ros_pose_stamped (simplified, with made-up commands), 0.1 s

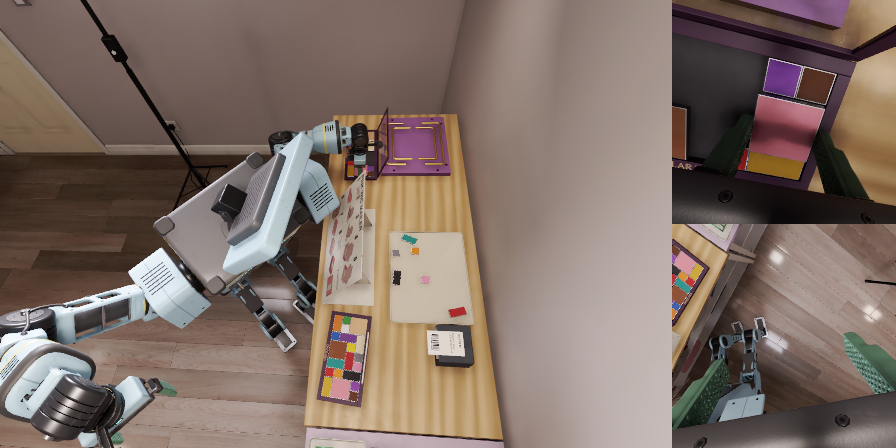R 358 -398 530, 0 0 -100, 0 -100 0, 110. L -55 614 29, 0 0 -100, 69 -73 0, 58. Base. Camera 690 -109 1310, -41 30 -86, 69 72 -7
right_pose: {position: {x: 0.3582, y: -0.3981, z: 0.5300}, orientation: {x: 1.000, y: 0.000, z: 0.000, w: 0.000}}
right_gripper: {position: 0.1100}
left_pose: {position: {x: -0.0554, y: 0.6135, z: 0.0291}, orientation: {x: 0.929, y: 0.371, z: 0.001, w: 0.001}}
left_gripper: {position: 0.0585}
base: {forward: 0.0000, left: 0.0000, turn_left: 0.000}

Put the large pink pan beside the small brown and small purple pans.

left_pose: {position: {x: -0.0538, y: 0.6129, z: 0.0278}, orientation: {x: 0.929, y: 0.371, z: 0.001, w: 0.001}}
left_gripper: {position: 0.0536}
base: {forward: 0.0000, left: 0.0001, turn_left: 0.000}
